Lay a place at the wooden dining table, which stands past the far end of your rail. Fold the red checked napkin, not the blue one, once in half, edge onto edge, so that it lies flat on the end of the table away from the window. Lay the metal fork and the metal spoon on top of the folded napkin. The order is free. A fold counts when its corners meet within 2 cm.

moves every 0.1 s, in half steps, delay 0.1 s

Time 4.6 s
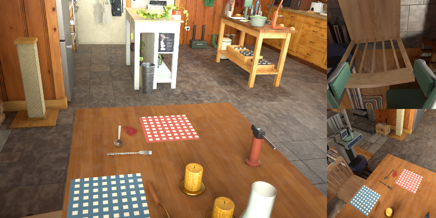C525 R374594414500600500521500402096e356546429

hold
B504500500
B515500500
B529500500
B544500500
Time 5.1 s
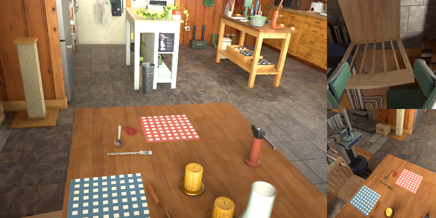C525 R377594415500600500521500402096e358546430

B554500500
B561500499
B564500499
B563500499
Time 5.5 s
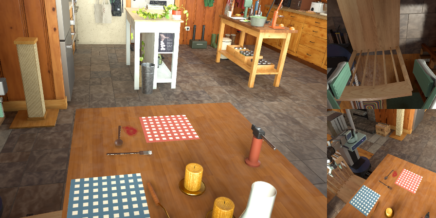C525 R399594419500600500521500402096e378546434

B558500500
B548500500
B536500500
B521500500
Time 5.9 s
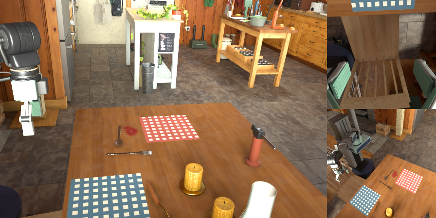C525 R421594424500600500521500402096e401546439

hold
hold
hold
hold
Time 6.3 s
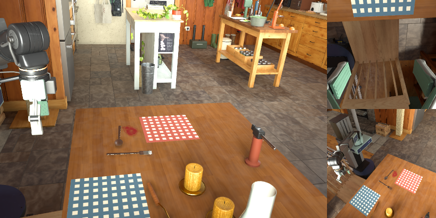C525 R424594425500600500521500402096e406546440

hold
hold
R513504518
R525510539
R545518567
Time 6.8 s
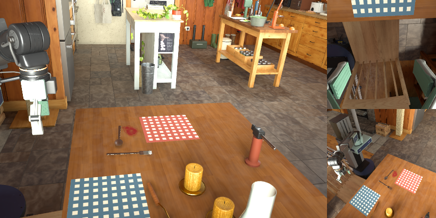C525 R425594426500600500521500402096e406546440

R556524586
R568528603
R572528612
R576530615
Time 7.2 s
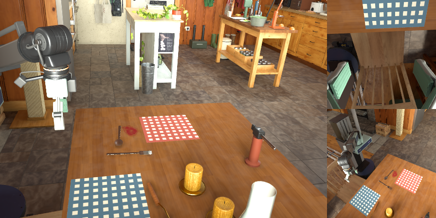C525 R434598441500600500521500402096e414550452

R577530616
R577532616
R577530616
R577530616
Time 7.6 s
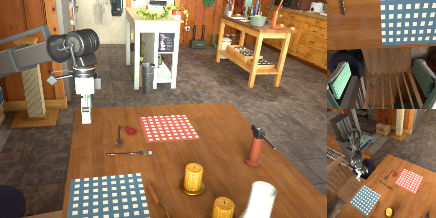C525 R447604460500600500521500402096e425554469

R577530616
R577530616
R577530616
R577530616
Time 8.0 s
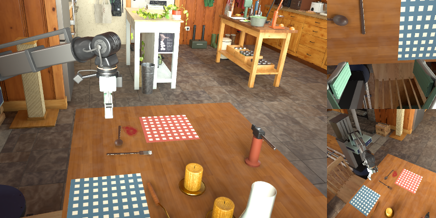C525 R460609480500600500521500402096e437559486

R577530616
R577532616
R577530616
R577530616
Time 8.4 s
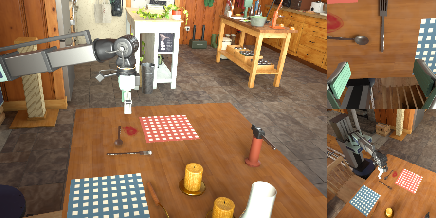C525 R474614500500600500521500402096e449563503

R577530616
R577532616
R577530616
R577530616
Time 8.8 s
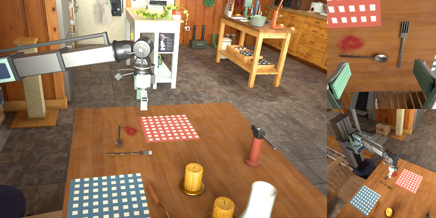C525 R487619519500600500521500402096e461567520

R577530616
R576534615
R575538613
R573552609
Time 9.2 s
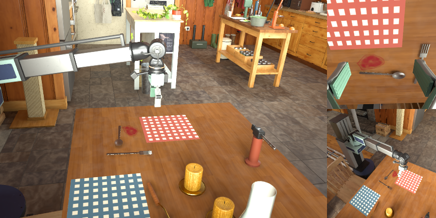C525 R500624539500600500521500402096e474572538

R568566603
R555580585
R540590561
R521584536
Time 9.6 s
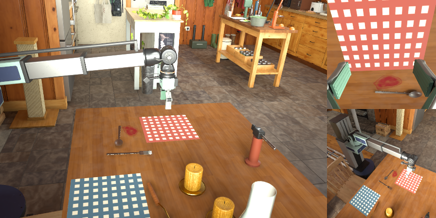C525 R511638557500600500521500402096e487584555

R509568515
R503540505
hold
hold
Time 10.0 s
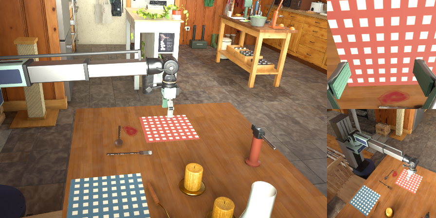C525 R513647559500600500521500402096e488591557

R500500500
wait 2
R502514499
R502530499
R504550500
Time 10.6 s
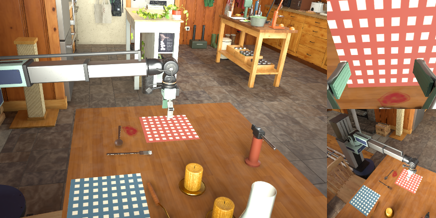C525 R513648559500600500521500402096e488592557

R504562500
R504564500
R502560499
R502548499
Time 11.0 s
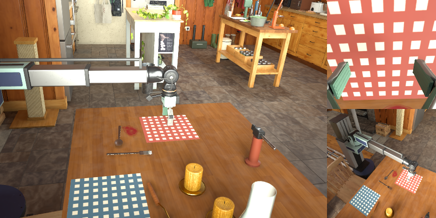C525 R513659559500600500521500402096e489603557

R500538500
hold
R500510500
hold
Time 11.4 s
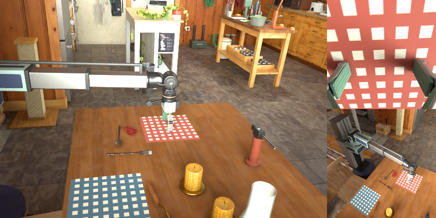C525 R513664559500600500521500402096e489607557

R500502500
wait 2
R497502517
R492502535
R487502561
R483504577
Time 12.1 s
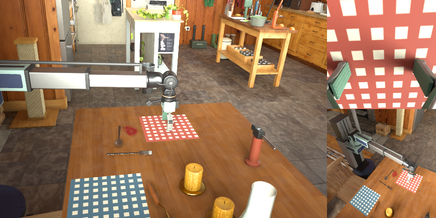C525 R513664562500600500521500402096e488607561

R482504588
R481504595
R480502598
R480502598
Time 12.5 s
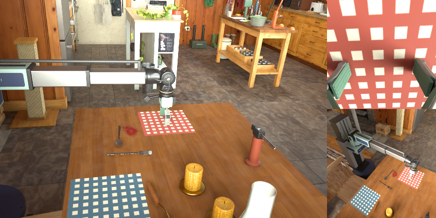C525 R510664574500600500521500402096e485607571

R479502596
R480502593
R483502581
R488500563
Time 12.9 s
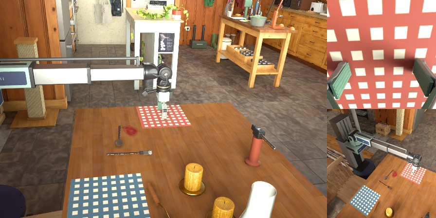C525 R507664591500600500521500402096e482607585

R493480541
R497460526497500499500
R497452517486500498500
R496460515473500495500
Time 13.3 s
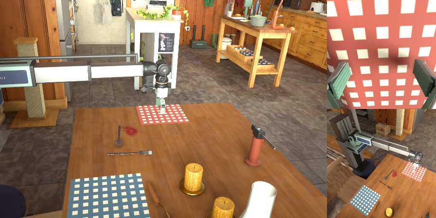C525 R505660600500600499521499402096e480603594

R494472520461500492500
R496478524456500490500
R493482532453500489500
R493486537451500490500
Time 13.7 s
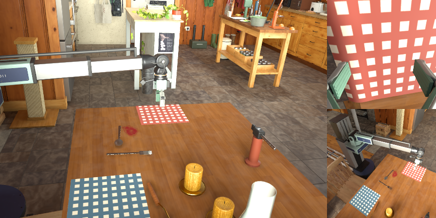C525 R504655602504598481520481404096e478600605

R492492544452500492500
R491494546452500492500
R490496549454500491500
R489496547453500489500
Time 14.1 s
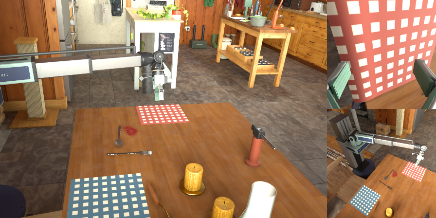C525 R503653609509589455519454413096e475603625

R490496549453500489500
R490500549453500489500
R492502548454500491500
R490504544454500491500
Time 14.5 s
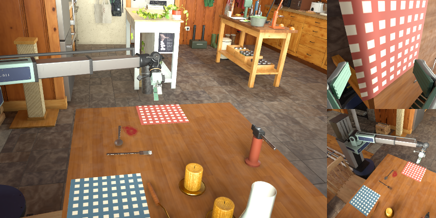C525 R501653617514572433515431429096e471611644

R492508539454500491500
R491514533451500490500
R495518527451500490500
R495522522454500491500
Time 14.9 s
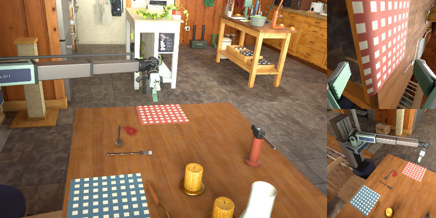C525 R500654624518551416510414450096e469623659

R497524517456500492500
R497526512461500492500
R498530505471500494500
R499530503480500496500
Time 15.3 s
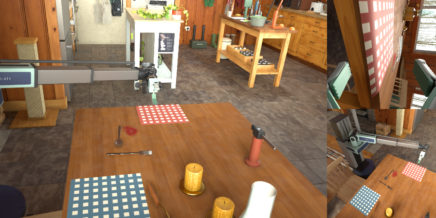C525 R499658627520523405505403477096e467643668

R500522500
hold
hold
hold
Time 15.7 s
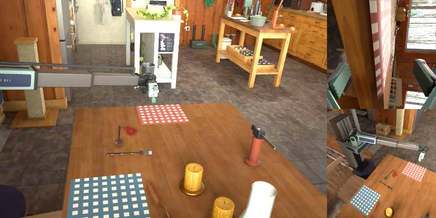C525 R499662628520517404504402483096e467648668

R506506484500500500471
R512508470
R516512459
R515510462
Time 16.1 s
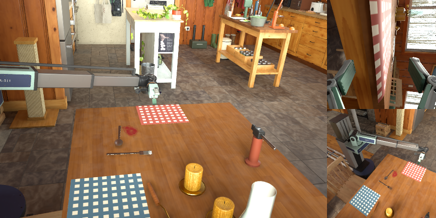C525 R500663625520517404504401483073e468648667

hold
R505504487
hold
hold
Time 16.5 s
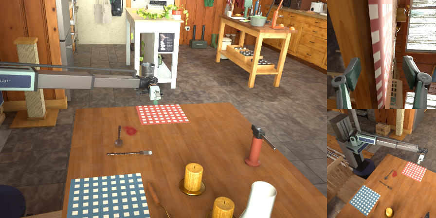C525 R502664621520517404504401483067e470649662

hold
hold
R498500501
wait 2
R500500500500498500460
R500500500500498500460
R500500500500500500460
hold
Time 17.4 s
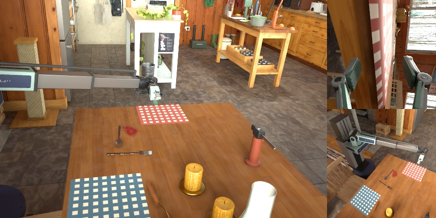C525 R501664621521517404504402483067e469649662

hold
R500500500500500500460
R500500500500500500470
hold
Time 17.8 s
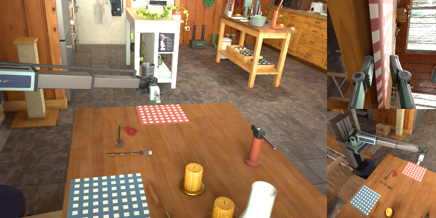C525 R501664621520517404504402483027e469649662

hold
hold
hold
hold
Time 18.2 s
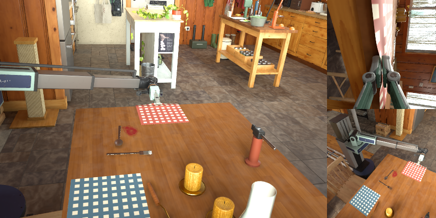C525 R501664621520517404504402483002e469649662

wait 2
R499490498509500500500
R499480498519500502500
R500466496531500505500
R502458495539500508500
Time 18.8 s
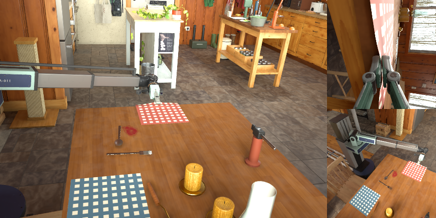C525 R501662621520523405504403477002e469646662

R503456492544500508500
R503454488544500510500
R503456483546498509500
R503458479547498511500
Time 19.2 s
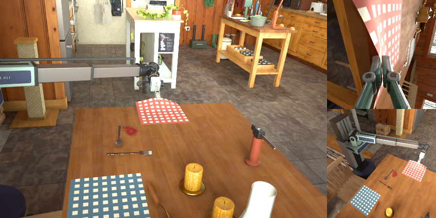C525 R502655619518547413509412454002e470628656

R504460476549500510500
R505464473547500511500
R508466470546500509500
R507470468546500509500
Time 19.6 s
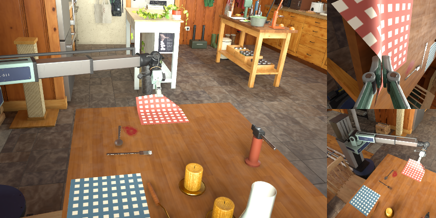C525 R503648615515570430515428432002e472610645

R508474465546500509500
R507474463547500511500
R508478461547500511500
R508480461549500510500
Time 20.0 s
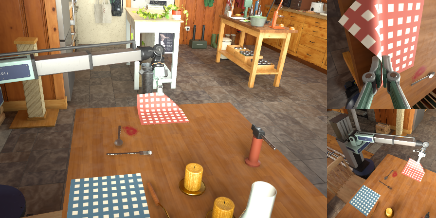C525 R504643609511587451518450415002e475597629

R509486458549500510500
R509488458546500509500
R510490456546500509500
R508494456546500509500
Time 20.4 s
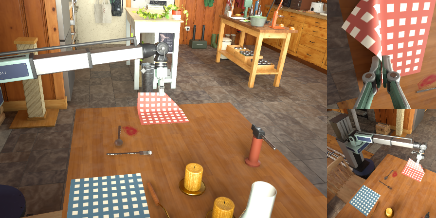C525 R505641602505597477520476405002e478589610

R508498456547500511500
R510500456547500511500
R510504456547500511500
R510506456548500508500
